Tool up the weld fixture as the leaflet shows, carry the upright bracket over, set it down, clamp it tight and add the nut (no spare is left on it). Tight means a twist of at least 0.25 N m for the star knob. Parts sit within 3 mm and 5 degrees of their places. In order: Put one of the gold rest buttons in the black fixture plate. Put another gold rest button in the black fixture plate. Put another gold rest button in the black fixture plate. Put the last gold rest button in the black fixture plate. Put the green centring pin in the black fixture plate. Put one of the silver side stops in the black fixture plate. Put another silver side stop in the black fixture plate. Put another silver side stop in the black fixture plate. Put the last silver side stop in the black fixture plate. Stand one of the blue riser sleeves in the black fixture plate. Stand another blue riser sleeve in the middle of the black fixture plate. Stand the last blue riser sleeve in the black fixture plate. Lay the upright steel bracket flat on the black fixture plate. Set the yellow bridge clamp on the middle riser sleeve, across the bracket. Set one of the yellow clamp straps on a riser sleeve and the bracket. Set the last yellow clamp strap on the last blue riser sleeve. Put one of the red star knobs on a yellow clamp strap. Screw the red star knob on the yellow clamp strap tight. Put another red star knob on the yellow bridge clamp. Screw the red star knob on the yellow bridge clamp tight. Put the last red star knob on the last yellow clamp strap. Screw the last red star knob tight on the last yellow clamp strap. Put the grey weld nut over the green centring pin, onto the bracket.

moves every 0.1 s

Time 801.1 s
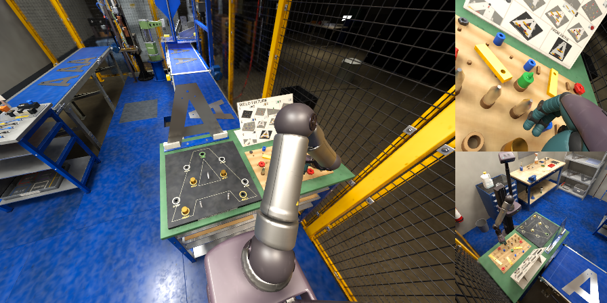C546 R594671379500600499500501600038t515520624i524573626m506573625r490540566l479539559e538559333

R500521499
hold
hold
Rt500505500i500493500m500494500
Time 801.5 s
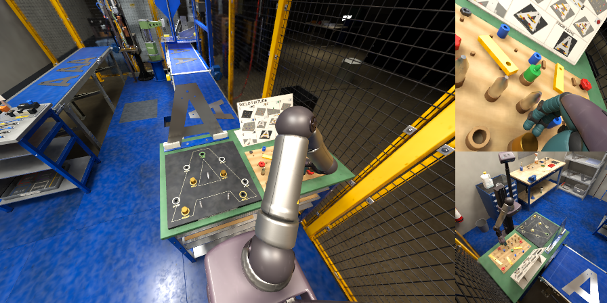C546 R594678379500600499500501600038t515520624i524573626m506573625r490540566l479539559e540562335

Rt500511500i500487500m500488500
Rt500511500i500487500m500488500
Rt500510500i500493499m500494499
Rt500505498
